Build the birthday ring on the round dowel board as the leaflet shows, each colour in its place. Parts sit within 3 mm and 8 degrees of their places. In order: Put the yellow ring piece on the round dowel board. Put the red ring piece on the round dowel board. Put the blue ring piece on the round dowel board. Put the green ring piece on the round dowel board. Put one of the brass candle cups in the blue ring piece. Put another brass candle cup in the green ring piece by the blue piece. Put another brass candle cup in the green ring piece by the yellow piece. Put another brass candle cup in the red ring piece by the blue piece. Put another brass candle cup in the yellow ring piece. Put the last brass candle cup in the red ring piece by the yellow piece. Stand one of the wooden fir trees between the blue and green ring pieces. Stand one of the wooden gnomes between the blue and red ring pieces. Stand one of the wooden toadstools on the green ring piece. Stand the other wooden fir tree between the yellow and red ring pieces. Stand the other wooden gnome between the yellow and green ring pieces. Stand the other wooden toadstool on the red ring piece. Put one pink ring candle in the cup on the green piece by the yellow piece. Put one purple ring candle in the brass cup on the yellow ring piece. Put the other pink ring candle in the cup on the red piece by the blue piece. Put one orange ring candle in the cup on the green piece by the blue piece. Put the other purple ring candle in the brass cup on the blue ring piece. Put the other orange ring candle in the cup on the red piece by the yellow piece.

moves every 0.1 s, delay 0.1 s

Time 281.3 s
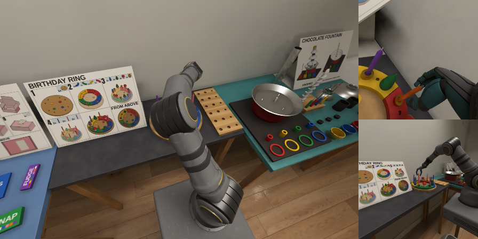C551 R495620404494600506452492587030t513518605i517561605m503561605e498557305

R500460499t500499500i500501500m500501500
R505461497500501500500
R513465494500502499500t500497500i500502500m500502500
R528476487499505499500t500497500i500503500m500503500
R542486481499508499500i500502500m500502500
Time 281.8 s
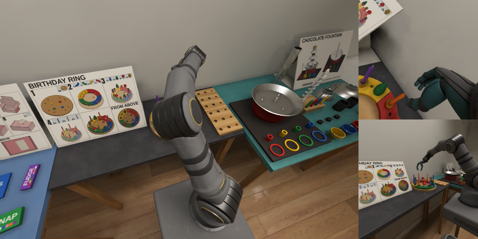C551 R496606402494600506452492588032t513517604i517562605m503562605e500554301

R553493475498510499500t500495500i500505500m500505500
R559495472498510499500t500498500i500502500m500502500
R561495471497511499500t500494500i500506500m500506500e522484479
R561496471497511499500t500498500i500502500m500502500e521487480
R561496471497511499500t500493500i500506500m500506500
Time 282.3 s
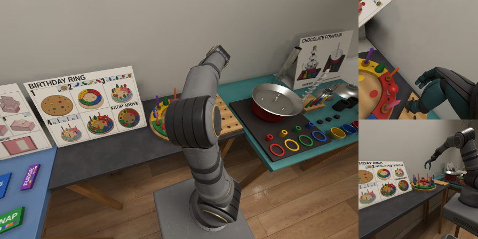C551 R520601391496600505466494594044t513512605i517568606m503568605e507547293

R562496470498511499500t500498500i500502500m500502500
R562496470498511498500t500493500i500506500m500506500
R561497471498511498500t500498500i500502500m500502500
R556497473497510498500t500493500i500507500m500507500
R552498476498509499500t500497500i500503500m500503500e508497499
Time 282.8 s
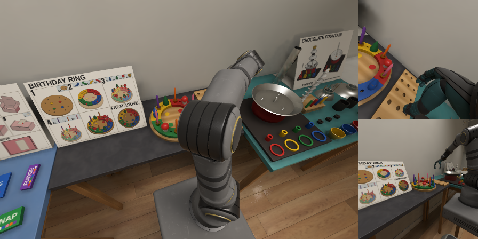C551 R546599379499600503482497598055t512506605i518573606m503573605e513544287

R543498479498508499500t500494500i500506500m500506500e509497499
R535499483498507499500i500503500m500503500
R525499487t500496500i500503500m500504500
R517499491499503499500
R509499495
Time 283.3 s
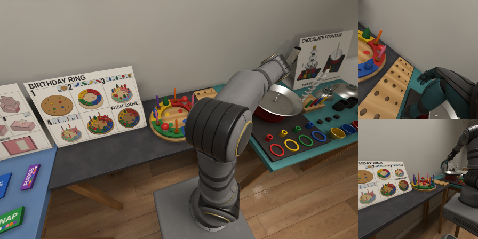C551 R562599371500600500492500600068t512499605i518579606m503579605e516543286

R504500498500501500500
hold
R500500501
hold
hold
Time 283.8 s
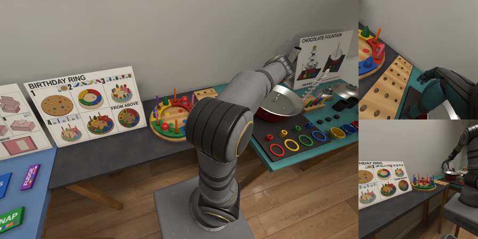C551 R564599369500600500493500600070t512498605i518580606m503581605e516543286

hold
R500500501
hold
hold
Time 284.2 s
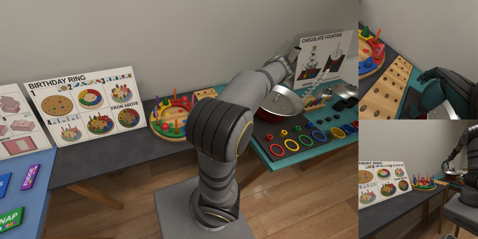C551 R564599369500600500493500600070t512498605i518580606m503581605e516543286

R500500501
done
